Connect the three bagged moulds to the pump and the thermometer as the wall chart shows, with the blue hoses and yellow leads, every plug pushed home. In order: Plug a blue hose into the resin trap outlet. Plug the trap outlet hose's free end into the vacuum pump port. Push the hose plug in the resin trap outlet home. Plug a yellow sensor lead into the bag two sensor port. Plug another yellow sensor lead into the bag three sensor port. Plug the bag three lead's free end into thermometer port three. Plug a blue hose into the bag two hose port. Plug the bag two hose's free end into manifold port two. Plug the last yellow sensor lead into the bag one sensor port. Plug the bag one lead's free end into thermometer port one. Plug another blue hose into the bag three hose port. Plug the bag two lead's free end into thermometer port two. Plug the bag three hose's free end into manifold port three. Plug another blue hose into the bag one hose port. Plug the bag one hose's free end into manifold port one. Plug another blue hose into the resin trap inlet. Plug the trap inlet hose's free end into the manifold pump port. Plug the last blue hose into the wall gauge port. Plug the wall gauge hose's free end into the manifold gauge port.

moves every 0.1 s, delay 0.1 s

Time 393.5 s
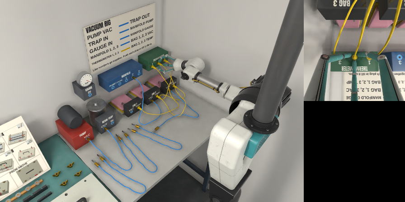C540 R517725606433539563427452452025t500481699i517510700m484509699e616698485

R509481488
R513473482501498499500
R513473476500496499500
R504475468500492498500
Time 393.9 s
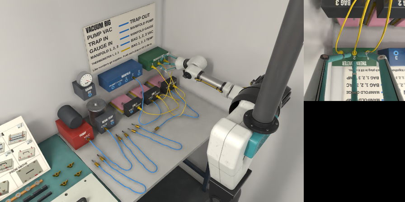C540 R520719603433539563427453451026t500480699i517510700m484510699e621698484

R492479458500489497500
R478483449500487496500
R469487443500486496500e517488503
R467492444500484496500e514485506
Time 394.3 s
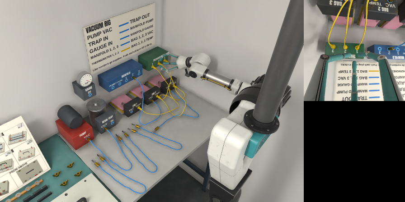C540 R517713589428541555431455443026t500480699i517510700m484510699e631693484

R469494447500482496500
R471496452500480495500
R472498454500479494500
R472499457500478494500
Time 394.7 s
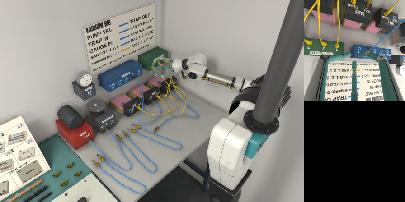C540 R507712572420545540441459430026t500480699i517510700m484510699e635688486

R473501458500478494500
R476500460500478494500e495473519
R479501461500478493500
R485502464500478493500
